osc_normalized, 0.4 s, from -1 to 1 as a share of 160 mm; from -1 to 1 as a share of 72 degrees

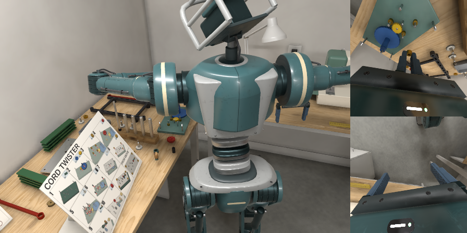R 273 -332 94, 0 0 -100, 0 100 0, 110. L 440 245 116, 36 10 -93, -27 96 0, 12. Base. Camera -817 171 869, 84 2 -55, -3 -100 -7

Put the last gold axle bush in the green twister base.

[0.000, 0.000, 0.000, 0.000, 0.000, 0.000, -1.00, -0.225, -0.240, -0.087, 0.000, 0.000, 0.000, 0.83, 0.000, 0.000, 0.000]
